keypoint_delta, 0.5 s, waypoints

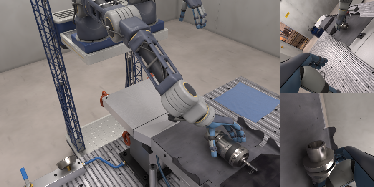R 215 562 517, 29 86 -42, 83 0 56, 81, tips 13 -8 104, 18 86 105, 3 87 105, -11 87 102. L 173 364 973, 0 100 0, -56 0 83, 81, tips 13 10 103, 18 -89 104, 3 -89 105, -11 -90 102. Camera 1558, -3 58 82, 100 5 0

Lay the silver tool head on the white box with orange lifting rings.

R501510498539501526462501473t500524501i500477501m500476500r500478500 L500500500
